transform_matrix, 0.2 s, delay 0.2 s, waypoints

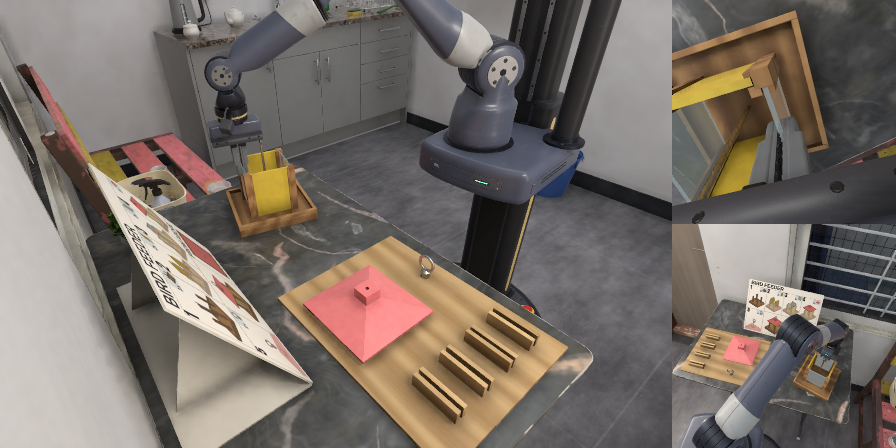R 527 -333 125, 0 0 -100, 94 -35 0, 3. Base. Camera 925 451 545, -54 -62 -57, -74 68 -4
matrix: 0.346 0.938 0.001 0.527 0.938 -0.346 -0.001 -0.333 0.000 0.001 -1.000 0.125; gripper: 0.003
base: 0.000 0.000 0.000

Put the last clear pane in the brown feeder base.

matrix: 0.347 0.938 0.002 0.527 0.938 -0.347 -0.004 -0.333 -0.003 0.003 -1.000 0.123; gripper: 0.024
